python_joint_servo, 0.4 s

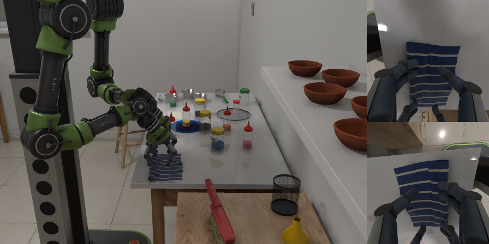R joints -43 -25 124 -29 -66 -137, 325 -67 43, 6 0 -100, -100 -6 -6, 38, tips 0 -27 144, 12 28 146, -12 28 146. L joints -49 -23 122 -35 -73 -125, 315 50 40, 5 0 -100, 100 6 5, 38, tips 0 27 144, 12 -27 146, -12 -28 146. Torso joints 618. Base. Camera 507 -1347 728, -7 93 -37, 100 7 -1
right.servo_j([-0.749, -0.434, 2.167, -0.501, -1.156, -2.386])
right.gripper.move(0.038)
right.move_thumb(0.000, -0.027, 0.144)
right.move_index(0.012, 0.028, 0.146)
right.move_middle(-0.012, 0.028, 0.146)
left.servo_j([-0.859, -0.399, 2.136, -0.604, -1.282, -2.182])
left.gripper.move(0.038)
left.move_thumb(0.000, 0.027, 0.144)
left.move_index(0.012, -0.027, 0.146)
left.move_middle(-0.012, -0.028, 0.146)
torso.move(0.618)
base.move(0.000, 0.000, 0.000)

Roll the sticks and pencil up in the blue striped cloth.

right.servo_j([-0.627, -0.326, 2.062, -0.396, -1.132, -2.534])
right.gripper.move(0.022)
right.move_thumb(0.000, -0.020, 0.143)
right.move_index(0.012, 0.022, 0.145)
right.move_middle(-0.012, 0.022, 0.145)
left.servo_j([-0.712, -0.305, 2.040, -0.519, -1.236, -2.298])
left.gripper.move(0.028)
left.move_thumb(0.000, 0.022, 0.145)
left.move_index(0.012, -0.022, 0.146)
left.move_middle(-0.012, -0.022, 0.146)
